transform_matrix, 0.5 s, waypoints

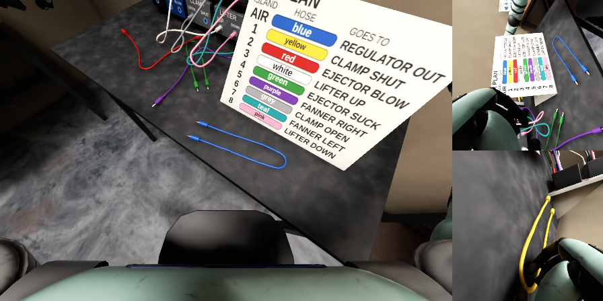R 657 -526 0, 36 -19 -91, 55 83 5, 10, tips 14 23 90, 15 55 92, 5 36 63. L 477 289 282, 42 -1 -91, 0 100 0, 12, tips 14 -22 90, 14 -57 91, 6 -36 62. Base. Head 0 52. Camera 184 0 401, 41 0 -91, 0 -100 0
right matrix: -0.751 0.553 0.362 0.657 0.522 0.832 -0.188 -0.526 -0.405 0.048 -0.913 0.000; gripper: 0.010; thumb: 0.014 0.023 0.090; index: 0.015 0.055 0.092; middle: 0.005 0.036 0.063
left matrix: -0.907 0.002 0.420 0.477 0.000 1.000 -0.005 0.289 -0.420 -0.005 -0.907 0.282; gripper: 0.012; thumb: 0.014 -0.022 0.090; index: 0.014 -0.057 0.091; middle: 0.006 -0.036 0.062
base: 0.000 0.000 0.000
head: 0.001 0.908

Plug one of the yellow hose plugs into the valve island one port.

right matrix: -0.750 0.553 0.362 0.657 0.522 0.832 -0.188 -0.527 -0.405 0.048 -0.913 0.000; gripper: 0.003; thumb: 0.015 0.028 0.090; index: 0.016 0.051 0.092; middle: 0.005 0.037 0.063
left matrix: -0.907 0.002 0.420 0.477 0.000 1.000 -0.005 0.289 -0.420 -0.004 -0.907 0.282; middle: 0.006 -0.037 0.062
base: 0.000 0.000 0.001
